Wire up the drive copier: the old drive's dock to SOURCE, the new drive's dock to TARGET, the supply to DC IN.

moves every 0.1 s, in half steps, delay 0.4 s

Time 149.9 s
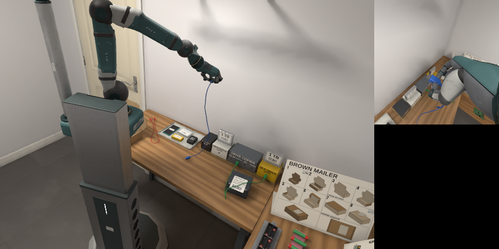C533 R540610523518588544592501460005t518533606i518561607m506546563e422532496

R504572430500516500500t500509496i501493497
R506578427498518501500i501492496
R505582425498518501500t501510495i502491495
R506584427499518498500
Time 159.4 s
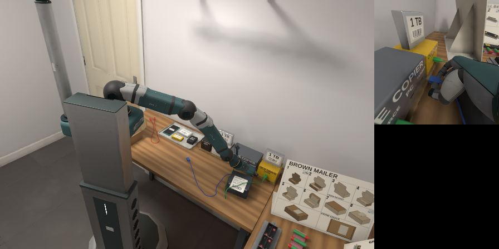C533 R611741503536581546578501437005t518534606i518561608m506545563e509635495

R504500505500500500500
R504500505
R504500505t500506498i501494498
Rt501507497i501493497
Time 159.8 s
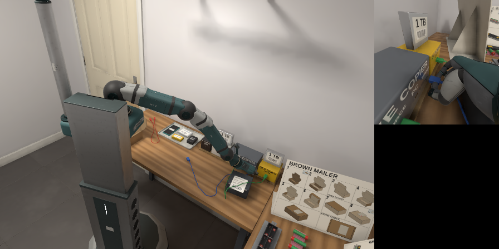C533 R612741505536581546579500439005t518534606i518561608m506545563e508636496

Rt501508497i501492496
Rt502509497
R501498502t502510496i502491495
Ri502490495
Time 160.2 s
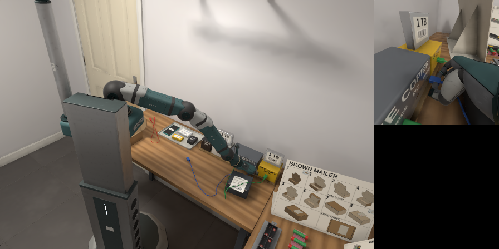C533 R612742505536581546579500439005t518534606i518561608m506545563e508637496

hold
R499500498
R496498495
R496500491498500501500t501508496i502492496
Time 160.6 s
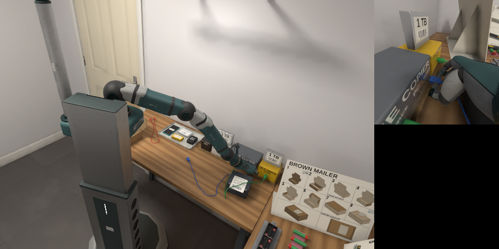C533 R612742505536581546579500439004t517534606i518561608m506545563e508637496

R493500487498500504500t500505498i501495497
R495500489t500504499i500496498
R495500494500500503500
Rt500504498
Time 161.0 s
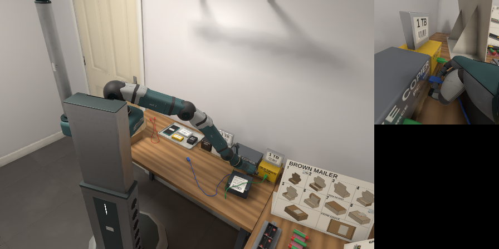C533 R612741505536581546579500439004t518534606i518561608m506545563e508636496

R499500498
hold
hold
hold
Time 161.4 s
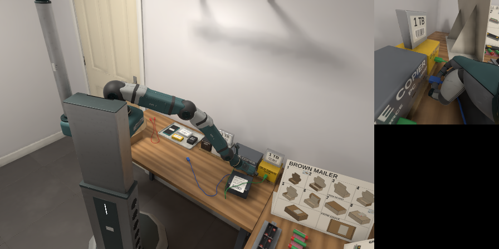C533 R611741503535582545579501439004t518534606i518561608m506545563e509635496

R502498503500500497500
R503498508502502496500
R503498508502502496500
R503500508
R505500506502500499500
